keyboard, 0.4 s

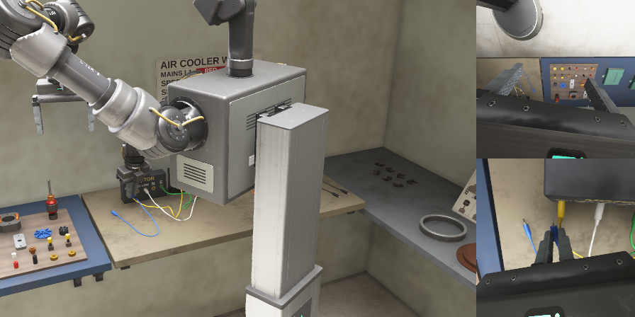R -370 899 1772, -16 97 17, 74 0 68, 11. L -416 464 1266, 0 100 0, -97 0 -22, 110. Base. Camera 969, 1 39 92, 100 -2 0

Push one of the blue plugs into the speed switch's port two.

R> d94 r10 w35 i4 e7 j3 x4
